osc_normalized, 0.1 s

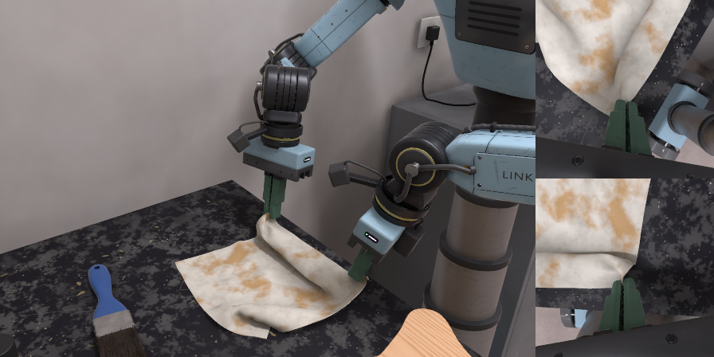R 419 -145 936, 15 5 -99, 27 -96 0, 2. L 414 57 934, 10 -31 -94, -95 -31 0, 2. Camera 855 443 1379, -52 -72 -46, -81 59 0

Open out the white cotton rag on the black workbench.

[-0.040, 0.000, -0.063, -0.006, 0.018, 0.006, 1.00, -0.038, -0.002, -0.069, 0.006, 0.010, 0.008, 1.00]
